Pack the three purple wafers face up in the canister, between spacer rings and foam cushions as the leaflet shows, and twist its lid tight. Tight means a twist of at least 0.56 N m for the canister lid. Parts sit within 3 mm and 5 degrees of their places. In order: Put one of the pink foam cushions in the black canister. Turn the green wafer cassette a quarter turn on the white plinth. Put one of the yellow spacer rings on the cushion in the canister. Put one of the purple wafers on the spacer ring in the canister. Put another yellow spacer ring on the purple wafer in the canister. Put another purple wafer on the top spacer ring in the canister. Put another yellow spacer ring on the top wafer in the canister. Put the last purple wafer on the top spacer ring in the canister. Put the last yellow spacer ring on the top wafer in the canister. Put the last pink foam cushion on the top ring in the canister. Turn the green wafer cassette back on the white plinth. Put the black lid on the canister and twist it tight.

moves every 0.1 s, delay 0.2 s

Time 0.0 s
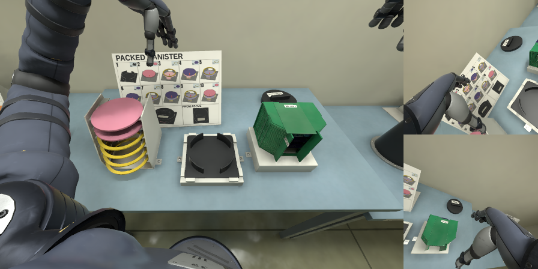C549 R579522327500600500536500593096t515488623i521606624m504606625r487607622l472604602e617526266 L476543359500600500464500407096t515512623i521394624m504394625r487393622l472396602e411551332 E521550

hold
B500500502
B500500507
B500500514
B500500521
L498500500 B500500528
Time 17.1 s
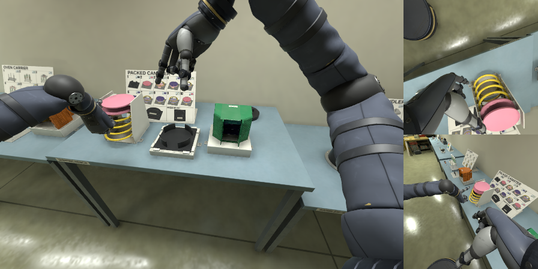C538 R483529335466581452437519576071t515488623i515606624m506543575r490540566l479539560e578535330 L409578379482534592493406533072t515512623i515395624m506457574r490460566l478461560e384547275 E483538

R489470483469497522500e510511499
R492464491466499523500e511512498
R496460501464502523500e511513498
R501457512462504522500e511512498
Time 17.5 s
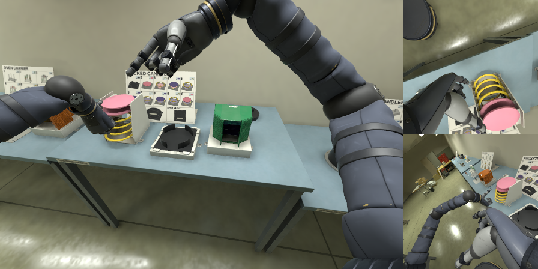C538 R476518324451541423425526561071t515488623i515606624m506543575r490540566l479539560e582540330 L409579379482534592493406533072t515512623i515395624m506457574r490460566l478461560e384547275 E483538

R505458523460505522500e511512498
R509461536457508521500e512513497
R513468549455510519500e512513496
R517478561453511517500e511513496
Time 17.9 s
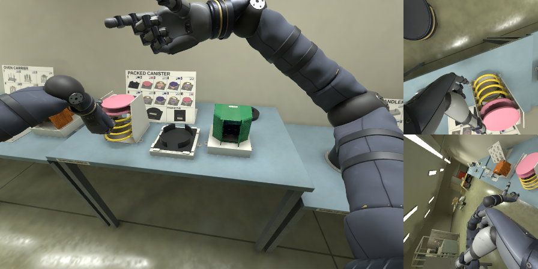C538 R476498328444478420419531549071t515488623i515606624m506543575r490540566l479539560e586545329 L409579379482534592493406533072t515512623i515395624m506457574r490460566l478461560e384547275 E483538

R520490570452512516500e511512496
R524504576451513514500e512511495
R526520579450514511500e511511495
R527537578450514509500e510511495
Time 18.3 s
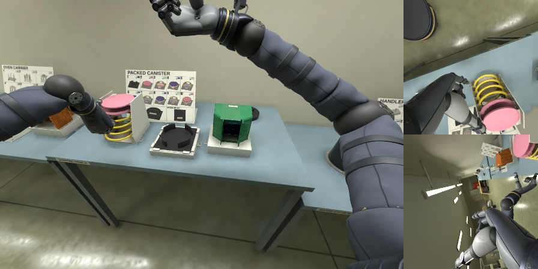C538 R483485355447423465416539538071t515488623i515606624m506543575r490540566l479539560e591549327 L409578379482534592493406533072t515512623i515395624m506457574r490460566l478461560e384547275 E483538

R528553573450514507500
R529567564449514505500
R529578553449513503500e511509493
R527583539450512502500e509508495
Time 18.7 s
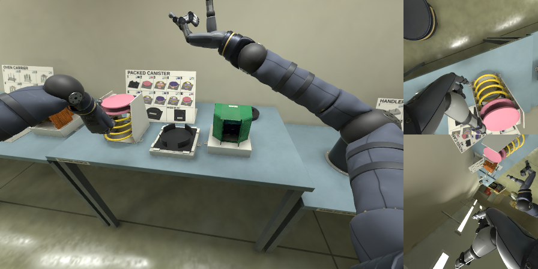C538 R494499391459417537416551522071t515488623i515606624m506543575r490540566l479539560e596553325 L409578379482534592493406533072t515512623i515395624m506457574r490460566l478461560e384547275 E483538

R522580525452510501500e506504497
R516574512453509501500e502499499 Le500502500
R513565503454509503500e499494501 Le500502500
R516556500454511506500e497491501
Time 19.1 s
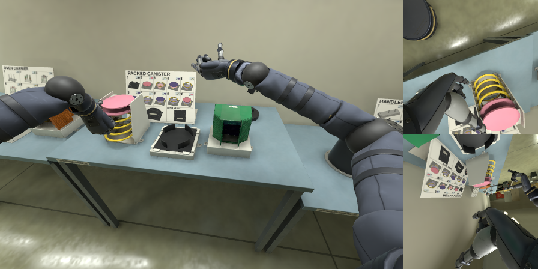C538 R506536411473464589416555497071t515488623i515606624m506543575r490540566l479539560e600557322 L409579379482534592493406533072t515512623i515395624m506457574r490460566l478461560e384548275 E483538

R523545499454515508500e496488502
R527537495454518510500e497486501
R526529489457519510500e498486500
R522521485461518509500e498486500
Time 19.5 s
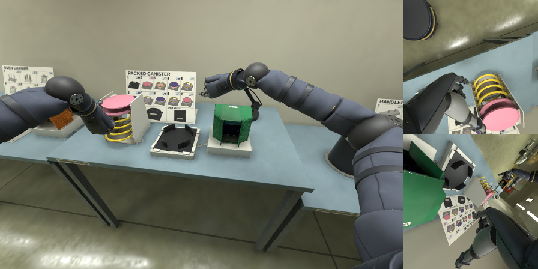C538 R515564412489529595410538478071t515488623i515606624m506543575r490540566l479539560e600554323 L409579379482534592493406533072t515512623i515395624m506457574r490460566l478461560e384548275 E483538

R519515482464517508500e498487500
R516509480467516508500e498488500
R514504480470514507500e499490499
R512500481473513506500e499491499
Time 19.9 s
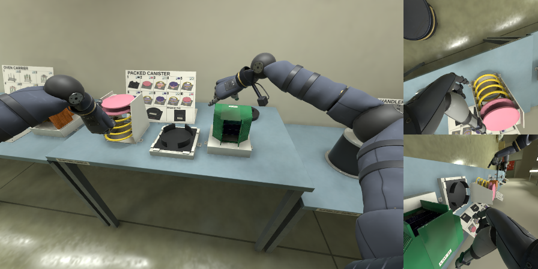C538 R525576404503577563402514489071t515488623i515606624m506543575r490540566l479539560e599548322 L409579379482534592493406533072t515512623i515395624m506457574r490460566l478461560e384548275 E483538

R510497483477511505500e499491499
R508495484480509504500e499492499
R506494486483508503500e499494500
R505494489486507503500e499495500
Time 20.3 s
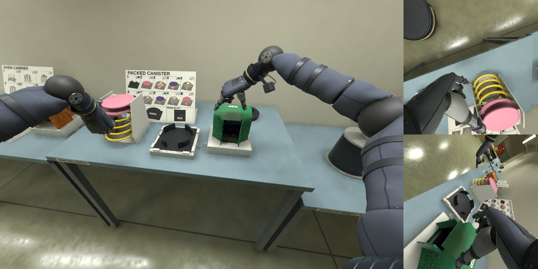C538 R531577395504596527400503505071t515488623i515606624m506543575r490540566l479539560e599544322 L409579379482534592493406533072t515512623i515395624m506457574r490460566l478461560e384548275 E483538

R504495491489505502500e499496500
R503496493492503501500e499497500
R501497496495502501500e499497500
R501498498
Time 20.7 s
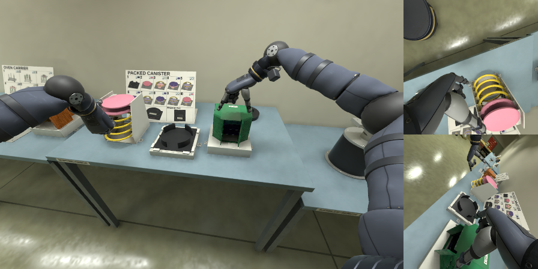C538 R533575389501600505401500515071t515488623i515606624m506543575r490540566l479539560e599542321 L409579379482534592493406533072t515512623i515395624m506457574r490460566l478461560e384548275 E483538

hold
R500500500
hold
hold
